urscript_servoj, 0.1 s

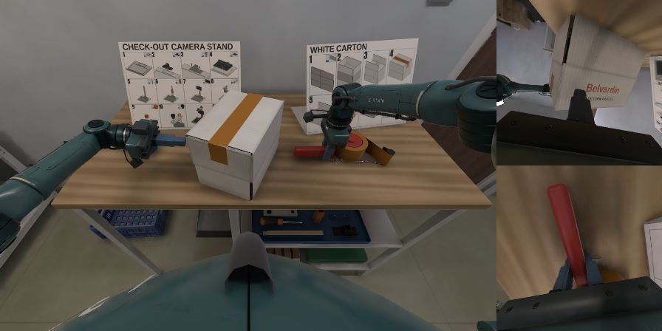R joints 91 23 -126 50 -65 64 110, 604 -259 870, 0 0 -100, 100 1 0, 22. L joints 48 42 -49 61 143 -79 85, 533 184 983, 0 -99 -12, 100 1 0, 0. Torso joints 432. Base. Head 0 48. Camera 108 0 1358, 67 0 -74, 0 -100 0
servoj([1.5867, 0.4080, -2.1952, 0.8721, -1.1321, 1.1215, 1.9165]) # right
rq_move(204) # right
servoj([0.8301, 0.7284, -0.8554, 1.0619, 2.5004, -1.3843, 1.4763]) # left
rq_move(255) # left
set_torso([0.432])
set_base([0.000, 0.000, 0.0000])
set_head([0.0017, 0.8386])

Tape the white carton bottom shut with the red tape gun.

servoj([1.5823, 0.4066, -2.1948, 0.8680, -1.1315, 1.1193, 1.9142]) # right
rq_move(125) # right
rq_move(162) # left
set_base([0.000, 0.000, 0.0001])
